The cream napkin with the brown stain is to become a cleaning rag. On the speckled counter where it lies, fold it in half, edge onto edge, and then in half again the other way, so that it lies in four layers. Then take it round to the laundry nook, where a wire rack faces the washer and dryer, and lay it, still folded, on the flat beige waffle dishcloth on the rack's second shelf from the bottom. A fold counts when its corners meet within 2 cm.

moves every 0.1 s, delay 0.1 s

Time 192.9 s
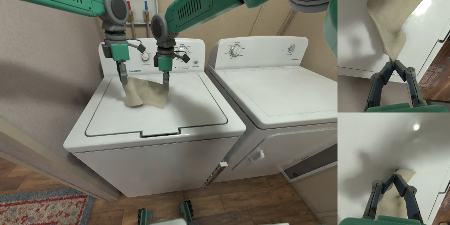C544 R502570366500600500492500400003e555488305 L458558356491599495550500413003e420488286 E492544

R519482502500492500500 L508496504501511497500
R522482503500492500500 L508496505502512497500
R524482503500493499500 L509496506502513497500
R525483503500493499500 L509496507502514497500
R527484503500493500500 L510497508501514496500
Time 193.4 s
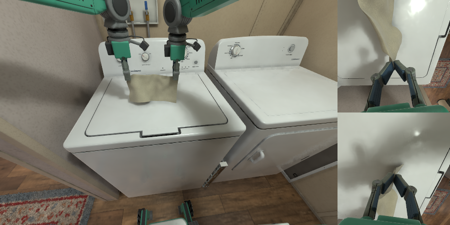C544 R513560368500600500506500400003e564484303 L462557359496600499529500404003e419489288 E492544

R527485503500494500500 L511497507501514496500
R518491502 L507498504501509498500
hold
hold
R498498498500499500500
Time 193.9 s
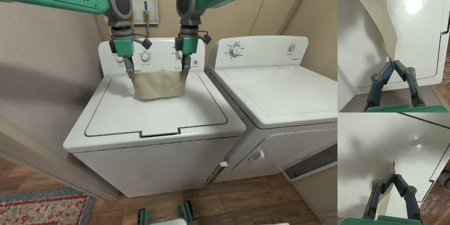C544 R522556369500600500513500401003e571482302 L465556362500600500513500401003e420492289 E492544

L499498498
hold
hold
hold
hold
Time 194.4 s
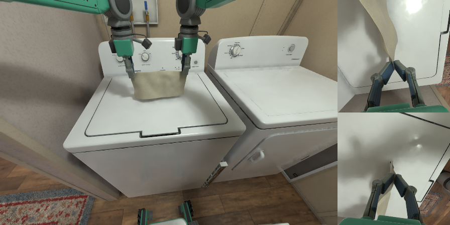C544 R521556369500600500514500401003e572482302 L465556362500600500514500401003e420492289 E492544

L499498498
hold
hold
hold
hold
